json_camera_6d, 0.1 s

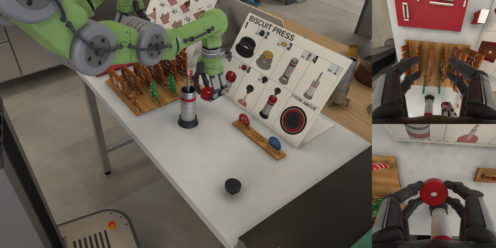R 80 -110 1157, 1 76 65, 64 50 -59, 38, tips 19 -27 145, 18 27 146, -18 28 146, -18 -28 146. L -198 -339 1246, 0 76 65, 78 -40 47, 57, tips 19 37 147, 18 -36 146, -18 -36 147, -18 37 146. Base. Camera 735, 0 -76 -65
{"right": {"position": [0.080, -0.110, 1.157], "rotation": [0.769, -0.420, 0.482, 0.639, 0.499, -0.586], "gripper": 0.038, "thumb": [0.019, -0.027, 0.145], "index": [0.018, 0.027, 0.146], "middle": [-0.018, 0.028, 0.146], "ring": [-0.018, -0.028, 0.146]}, "left": {"position": [-0.198, -0.339, 1.246], "rotation": [-0.621, -0.506, 0.598, 0.784, -0.404, 0.472], "gripper": 0.057, "thumb": [0.019, 0.037, 0.147], "index": [0.018, -0.036, 0.146], "middle": [-0.018, -0.036, 0.147], "ring": [-0.018, 0.037, 0.146]}, "base": [0.000, 0.000, 0.000]}

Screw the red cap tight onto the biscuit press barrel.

{"right": {"position": [0.071, -0.149, 1.112], "rotation": [0.692, -0.468, 0.550, 0.722, 0.453, -0.523], "gripper": 0.024, "thumb": [0.018, 0.000, 0.135], "index": [0.018, -0.011, 0.127], "middle": [-0.018, -0.011, 0.127], "ring": [-0.018, 0.011, 0.127]}, "left": {"position": [-0.198, -0.339, 1.246], "rotation": [-0.622, -0.506, 0.598, 0.783, -0.405, 0.472], "gripper": 0.057, "thumb": [0.018, 0.037, 0.146], "index": [0.018, -0.037, 0.146], "middle": [-0.018, -0.036, 0.147], "ring": [-0.018, 0.037, 0.147]}, "base": [0.000, 0.000, 0.000]}
